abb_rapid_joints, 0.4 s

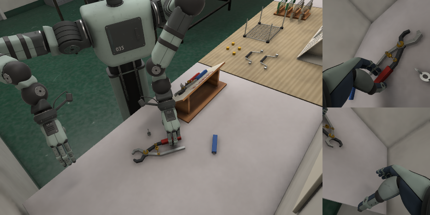R joints 144 79 40 128 59 15 -53, 438 -327 111, 0 -1 -100, 99 11 0, 81, tips 13 -10 103, 18 89 104, 3 89 105, -11 90 102. L joints 118 -4 42 112 44 28 12, 480 11 18, 5 0 -100, -99 13 -5, 29, tips 12 -19 104, 20 -60 105, 5 -60 106, -8 -34 54. Torso joints 731. Base. Camera 966 -157 675, -69 21 -69, 39 92 -11
T_ROB_R: MoveAbsJ [144.0,79.3,39.6,128.3,58.6,15.1,-53.0], vmax, fine, tool0;
T_ROB_R: g_MoveTo 80.6;
T_ROB_R: Set_thumb [12.6,-10.3,103.3];
T_ROB_R: Set_index [17.7,89.0,104.3];
T_ROB_R: Set_middle [3.3,89.5,105.3];
T_ROB_R: Set_ring [-10.5,89.9,102.2];
T_ROB_L: MoveAbsJ [118.2,-3.8,42.2,111.6,43.7,28.2,12.1], vmax, fine, tool0;
T_ROB_L: g_MoveTo 29.0;
T_ROB_L: Set_thumb [12.1,-18.6,104.2];
T_ROB_L: Set_index [20.3,-60.1,105.5];
T_ROB_L: Set_middle [4.8,-60.3,105.6];
T_ROB_L: Set_ring [-8.4,-33.6,54.4];
Set_torso [730.6];
Set_base [0.0,0.0,0.0];

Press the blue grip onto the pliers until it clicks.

T_ROB_R: MoveAbsJ [144.1,79.4,39.6,128.3,58.6,15.1,-53.0], vmax, fine, tool0;
T_ROB_L: MoveAbsJ [122.0,-3.9,44.9,111.2,45.4,23.6,13.0], vmax, fine, tool0;
T_ROB_L: g_MoveTo 28.9;
T_ROB_L: Set_thumb [12.2,-18.2,104.1];
T_ROB_L: Set_index [20.3,-60.6,105.4];
T_ROB_L: Set_middle [4.8,-60.4,105.5];
T_ROB_L: Set_ring [-8.3,-33.8,55.2];
Set_base [0.1,0.0,0.0];
